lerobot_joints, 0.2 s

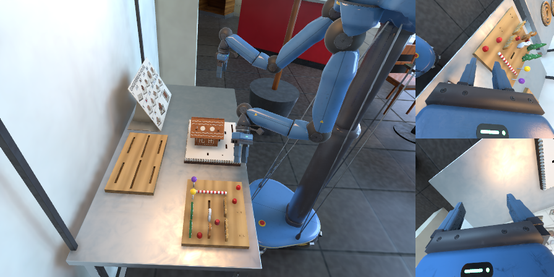R joints 4 28 88 0 -115 -4, 584 -255 239, 0 0 -100, 0 100 0, 94. L joints -9 -14 106 -41 -109 -33, 303 321 116, -19 65 -73, 61 67 43, 38. Torso joints 840. Base. Camera 243 1095 872, 21 -73 -65, -94 -33 7
{"right_j1.pos": 4.5, "right_j2.pos": 27.7, "right_j3.pos": 87.5, "right_j4.pos": 0.0, "right_j5.pos": -115.1, "right_j6.pos": -4.5, "right_grip.pos": 100, "left_j1.pos": -8.7, "left_j2.pos": -13.7, "left_j3.pos": 106.0, "left_j4.pos": -40.7, "left_j5.pos": -108.7, "left_j6.pos": -33.1, "left_grip.pos": 40, "t1.pos": 840.5, "forward.pos": 0.0, "left.pos": 0.0, "turn_left.pos": 0.0}

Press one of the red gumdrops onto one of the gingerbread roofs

{"right_j1.pos": 4.5, "right_j2.pos": 27.7, "right_j3.pos": 87.5, "right_j4.pos": 0.0, "right_j5.pos": -115.1, "right_j6.pos": -4.5, "right_grip.pos": 100, "left_j1.pos": -4.5, "left_j2.pos": -13.2, "left_j3.pos": 106.3, "left_j4.pos": -38.5, "left_j5.pos": -108.7, "left_j6.pos": -27.8, "left_grip.pos": 40, "t1.pos": 840.5, "forward.pos": -0.1, "left.pos": 0.1, "turn_left.pos": 0.0}
